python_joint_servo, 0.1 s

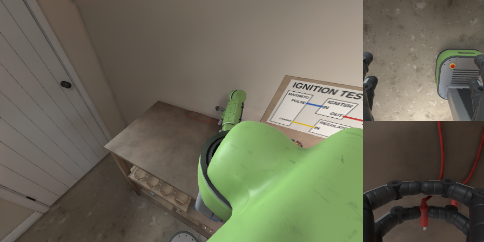R joints 70 40 22 45 139 134 142, 309 -736 35, 14 2 -99, 17 -98 0, 0, tips 18 -7 126, 18 4 125, -18 11 127, -18 -11 127. L joints 26 -21 69 62 55 -142 119, 429 364 -22, 0 0 -100, 0 -100 0, 126, tips 18 74 147, 18 -74 147, -18 -74 147, -18 74 147. Torso joints 667. Base. Head -48 42. Camera 88 -64 671, 50 -55 -67, -74 -67 0
right.servo_j([1.229, 0.701, 0.389, 0.783, 2.420, 2.334, 2.484])
right.gripper.move(0.000)
right.move_thumb(0.018, -0.007, 0.126)
right.move_index(0.018, 0.004, 0.125)
right.move_middle(-0.018, 0.011, 0.127)
right.move_ring(-0.018, -0.011, 0.127)
left.servo_j([0.450, -0.374, 1.206, 1.085, 0.964, -2.474, 2.085])
left.gripper.move(0.126)
left.move_thumb(0.018, 0.074, 0.147)
left.move_index(0.018, -0.074, 0.147)
left.move_middle(-0.018, -0.074, 0.147)
left.move_ring(-0.018, 0.074, 0.147)
torso.move(0.667)
base.move(0.000, 0.000, 0.000)
head.move(-0.839, 0.733)

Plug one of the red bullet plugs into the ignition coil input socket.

right.servo_j([1.229, 0.666, 0.428, 0.800, 2.393, 2.374, 2.451])
right.move_thumb(0.018, -0.003, 0.123)
right.move_index(0.018, -0.004, 0.119)
right.move_middle(-0.018, -0.005, 0.118)
right.move_ring(-0.018, 0.005, 0.117)
base.move(0.000, 0.000, 0.001)
head.move(-0.837, 0.733)
